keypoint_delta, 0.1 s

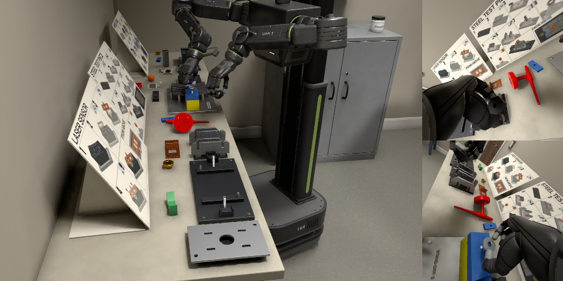R -83 546 1499, 0 100 0, -53 0 -85, 12, tips 14 21 91, 15 55 92, 5 37 57, -8 35 50, -18 34 46. L 23 488 1296, 0 100 0, 88 0 47, 33, tips 13 -16 104, 17 -62 105, 4 -61 105, -10 -55 102, -24 -57 92. Base. Camera 644, 0 47 88, 100 0 0

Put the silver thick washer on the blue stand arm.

R499502499494499490507499511t500502499i501495498m500500500l500500500 L500500500487500493513500507t501480495i500513497m500507498r500500500l500500500 B500500500
